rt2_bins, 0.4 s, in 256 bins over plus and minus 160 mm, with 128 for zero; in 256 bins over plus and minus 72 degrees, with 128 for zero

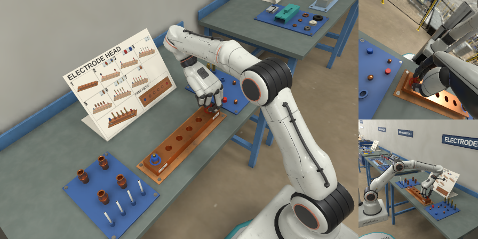R 584 -117 63, 1 -1 -100, -100 -5 0, 16, tips 22 47 177, 33 84 178, 9 85 177, -15 61 79, -31 59 72. Base. Camera 46 449 826, 54 -41 -73, -66 -75 -7

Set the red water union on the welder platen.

0 128 127 128 128 128 57 253 128 129 127 128 128 128 128 128 128 128 128 128 128 128 128 128 128 128
